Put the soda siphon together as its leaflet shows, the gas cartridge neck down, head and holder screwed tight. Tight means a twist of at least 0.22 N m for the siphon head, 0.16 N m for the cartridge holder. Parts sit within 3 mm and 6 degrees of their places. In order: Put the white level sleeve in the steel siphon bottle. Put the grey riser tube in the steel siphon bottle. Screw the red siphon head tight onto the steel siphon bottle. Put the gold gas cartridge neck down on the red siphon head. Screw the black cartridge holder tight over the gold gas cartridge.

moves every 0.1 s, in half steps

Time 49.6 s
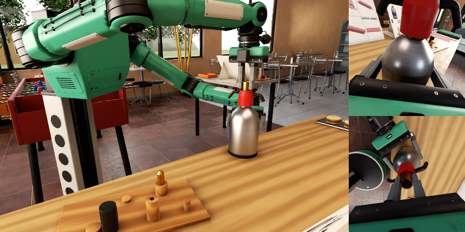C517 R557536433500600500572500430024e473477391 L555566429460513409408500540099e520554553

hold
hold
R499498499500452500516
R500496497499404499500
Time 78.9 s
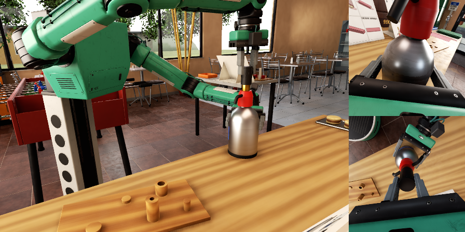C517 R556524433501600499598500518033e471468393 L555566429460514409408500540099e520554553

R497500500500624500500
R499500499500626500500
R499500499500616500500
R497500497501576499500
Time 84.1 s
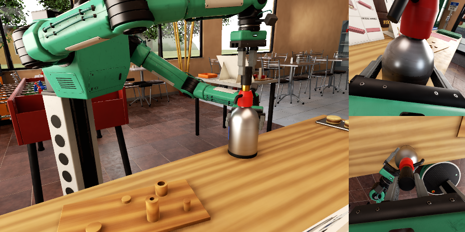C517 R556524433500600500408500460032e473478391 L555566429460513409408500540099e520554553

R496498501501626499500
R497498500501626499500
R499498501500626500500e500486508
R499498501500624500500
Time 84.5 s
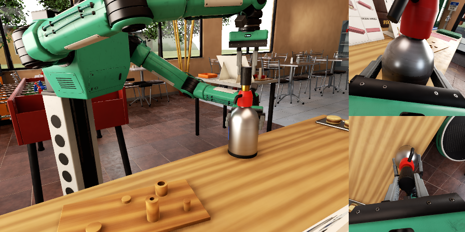C517 R556524433500600500411500546032e472476391 L555566429460513409409500540099e520554553

R499498501500626500500
R499498501500626500500
R499498501500628500500
R499498501499626499500
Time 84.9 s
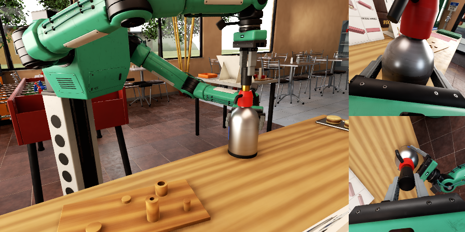C517 R556524433500600500482500598032e472474392 L555566429460513409409500540099e520554553

R499498501499626499500
R500498500500624500500
R500498500500624500500
R500498500499624499500
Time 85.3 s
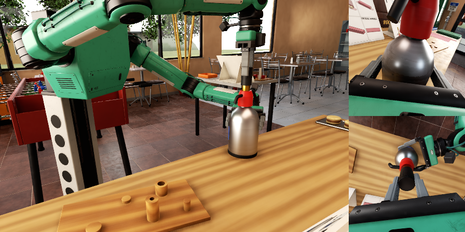C517 R557525433500600500566500575032e472472392 L555566429460513409409500540099e520554553

R499498499499624499500
R499498499500624500500e500484511
R499498499500624500500
R497498500500626500500
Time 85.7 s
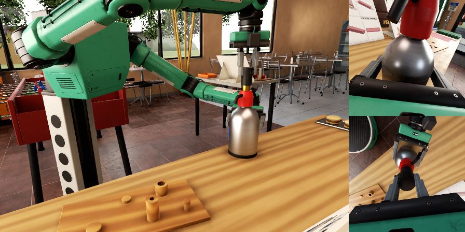C517 R556525433500600499600500496032e471468394 L555566429460513409409500540099e520554553

R497498500500626500500
R497498497500618500500
R499498499500576500500
hold
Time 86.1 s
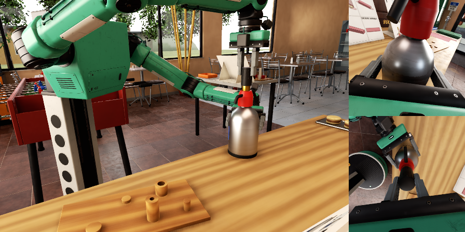C517 R556525433500600499570499428032e471465395 L555566429460513409409500540099e520554553

hold
hold
R499496499501450499516
R499496499501400499500
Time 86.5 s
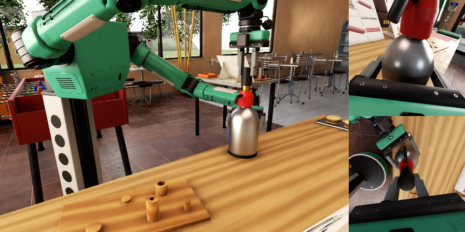C517 R556525433500600499576499435034e471465394 L555566429460513409409500540099e520554553

R499496499501374499500
R499498499499374499500
R497498500499376499500
R497496500499374499500
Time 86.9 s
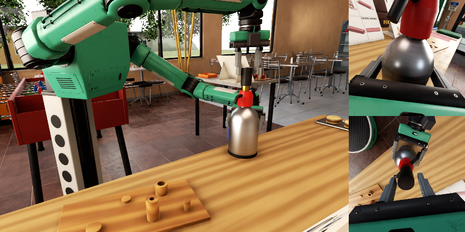C517 R557524433501600499598499519048e471469393 L555566429460513409409500540099e520554553

R497498500501376499500
R497498500501376499500
R499500499500376500500
R497498500499376499500
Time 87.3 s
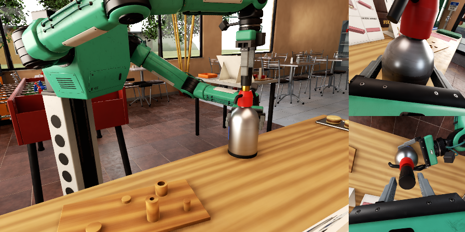C517 R557524433501600501556499583048e471473391 L555566429460513409408500540099e520554553

R499498501500376497500
R497498500501376499500e503508503
R497498500500376500500
R497498500499374499500
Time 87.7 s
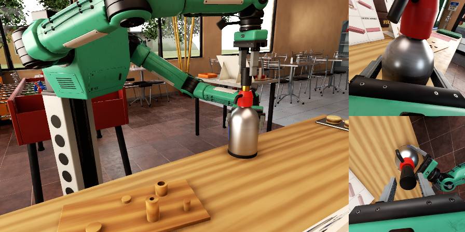C517 R557524433500600501460499592048e472474391 L555566429460513409408500540099e520554553

R497498500501374499500
R496500499501376499500
R497500500500374500500
R497498500499376499500
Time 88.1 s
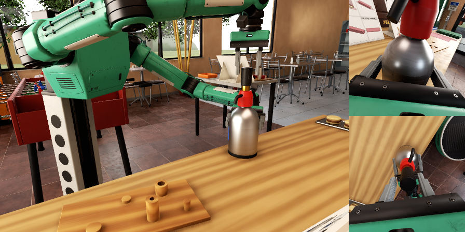C517 R556524433499600501403499526048e472477391 L555566429460513409408500540099e520554553

R497498500500376497500
R496498499501376499500
R496500499500376500500
R497498500500376500500
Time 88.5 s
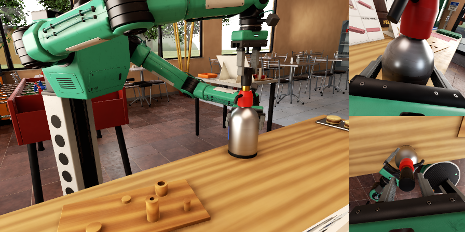C517 R556524433499600501420500440048e473479391 L555566429460513409408500540099e520554553

R499498501500376500500
R499498501499376499500
R497498500500374497500
R496498499500382500500
